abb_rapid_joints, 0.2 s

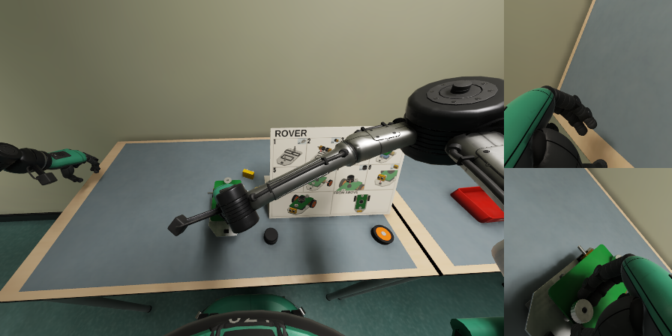R joints 98 18 -113 123 41 -73 100, 353 63 899, 0 -1 -100, 94 33 0, 28, tips 14 25 124, 24 68 125, 7 68 125, -10 40 61, -22 40 55. L joints 83 74 -103 60 124 -32 -64, 541 593 870, 13 26 -96, -90 44 0, 37, tips 15 -21 124, 23 -72 125, 7 -72 125, -10 -40 66, -22 -39 59. Torso joints 287. Base. Head -2 42. Camera 118 -2 1342, 68 -2 -73, -3 -100 0
T_ROB_R: MoveAbsJ [97.7,18.0,-113.2,123.5,41.1,-73.0,99.9], vmax, fine, tool0;
T_ROB_R: g_MoveTo 27.5;
T_ROB_R: Set_thumb [14.4,25.2,124.5];
T_ROB_R: Set_index [24.1,67.7,125.1];
T_ROB_R: Set_middle [6.6,67.8,124.8];
T_ROB_R: Set_ring [-9.9,40.5,60.9];
T_ROB_R: Set_little [-22.0,39.9,55.0];
T_ROB_L: MoveAbsJ [83.3,73.8,-102.9,60.3,124.1,-31.5,-63.7], vmax, fine, tool0;
T_ROB_L: g_MoveTo 36.7;
T_ROB_L: Set_thumb [15.1,-20.8,124.3];
T_ROB_L: Set_index [23.4,-72.5,125.2];
T_ROB_L: Set_middle [6.7,-72.5,125.2];
T_ROB_L: Set_ring [-10.1,-40.2,66.0];
T_ROB_L: Set_little [-21.7,-39.4,59.5];
Set_torso [287.4];
Set_base [0.0,0.0,0.0];
Set_head [-1.7,42.5];

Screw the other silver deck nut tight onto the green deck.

T_ROB_R: MoveAbsJ [104.6,25.3,-118.9,124.0,44.6,-45.8,72.2], vmax, fine, tool0;
T_ROB_R: Set_thumb [13.8,24.8,124.5];
T_ROB_R: Set_index [23.3,68.1,125.8];
T_ROB_R: Set_middle [6.6,67.3,124.7];
T_ROB_R: Set_ring [-9.9,39.3,64.2];
T_ROB_R: Set_little [-21.0,37.9,57.6];
T_ROB_L: MoveAbsJ [83.9,74.1,-102.9,60.7,123.6,-31.8,-63.2], vmax, fine, tool0;
T_ROB_L: g_MoveTo 36.8;
T_ROB_L: Set_thumb [14.9,-20.1,123.5];
T_ROB_L: Set_index [23.4,-72.6,125.6];
T_ROB_L: Set_middle [6.4,-72.7,124.9];
T_ROB_L: Set_ring [-10.2,-40.1,65.9];
T_ROB_L: Set_little [-21.5,-39.4,59.5];
Set_torso [284.0];
Set_base [-0.1,0.1,0.0];
